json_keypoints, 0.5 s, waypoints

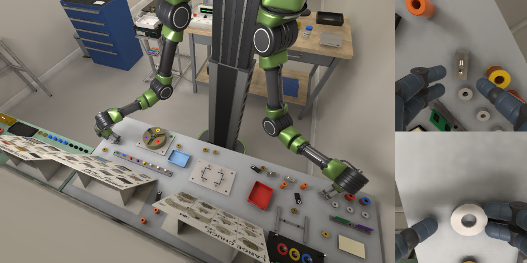R 543 -473 852, 0 1 -100, -18 98 1, 46, tips 0 -32 130, 12 31 131, -12 31 131. L 275 692 924, 0 0 -100, -85 53 0, 34, tips 0 26 146, 12 -25 146, -12 -25 146. Base. Camera 798 337 1808, -48 -32 -81, -50 86 -4
{"right": {"points": [543.5, -474.0, 971.6, 549.2, -505.4, 851.3, 537.4, -440.0, 852.0], "thumb": [0.0, -32.3, 129.8], "index": [11.5, 31.1, 130.9], "middle": [-11.5, 31.4, 130.9]}, "left": {"points": [275.1, 692.9, 1044.1, 252.5, 706.7, 924.0, 298.2, 677.9, 924.2], "thumb": [0.0, 26.0, 145.8], "index": [11.5, -24.9, 146.4], "middle": [-11.5, -25.3, 146.3]}, "base": [0.0, 0.0, 0.000]}

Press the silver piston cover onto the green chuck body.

{"right": {"points": [546.3, -503.8, 969.2, 551.8, -535.8, 848.6, 539.6, -467.8, 849.8], "thumb": [0.0, -35.0, 131.6], "index": [11.5, 30.6, 130.8], "middle": [-11.5, 31.4, 130.8]}, "left": {"points": [275.4, 692.4, 1044.5, 252.6, 706.3, 924.4, 298.6, 677.4, 924.6], "index": [11.5, -24.5, 146.4], "middle": [-11.5, -25.4, 146.2]}, "base": [0.1, -0.1, 0.000]}
